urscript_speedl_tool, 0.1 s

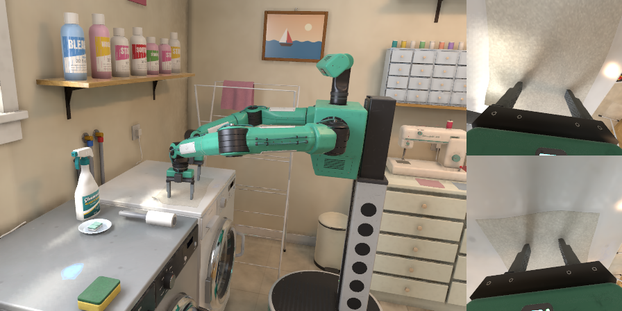R -187 588 1654, -1 99 -14, 100 0 -10, 59. L -208 589 1416, 0 100 0, 99 0 -10, 90. Camera 603, 1 27 96, 100 -4 0

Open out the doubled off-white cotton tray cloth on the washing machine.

speedl(in_tool([0.000, 0.000, 0.000, 0.00, 0.00, 0.00]), a=5) # right
rq_move(118) # right
speedl(in_tool([0.000, 0.000, 0.000, 0.00, 0.00, 0.00]), a=5) # left
rq_move(47) # left
